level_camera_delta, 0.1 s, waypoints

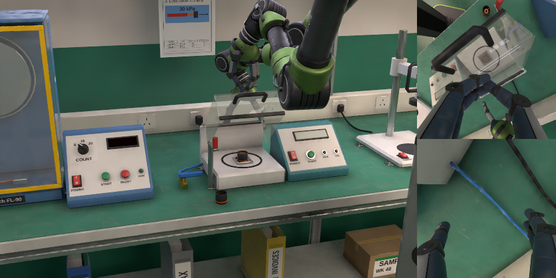R 132 542 1660, 0 100 0, -87 0 50, 126, tips 0 -75 146, 12 74 147, -12 74 147. L 105 351 1406, 0 100 1, -90 -1 43, 0, tips 0 3 144, 12 -2 145, -12 -3 146. Camera 636, 0 34 94, 100 0 0

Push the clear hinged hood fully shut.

R500500500500500500500 L516559446500500500500t500491495i500507497m500508497
